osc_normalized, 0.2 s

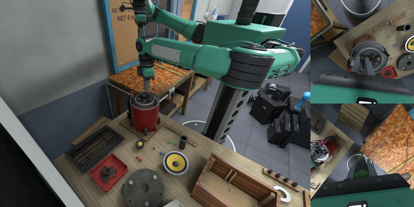R 499 -296 401, 0 0 -100, -26 -97 0, 29. L 582 -31 232, 0 0 -100, 26 97 0, 15. Base. Camera 837 516 602, -39 -69 -61, -88 46 4

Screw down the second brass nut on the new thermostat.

[0.000, 0.000, 0.000, 0.000, 0.000, 0.000, 1.00, 0.000, 0.002, -0.006, 0.006, -0.012, 0.635, 0.72, 0.000, 0.000, 0.000]
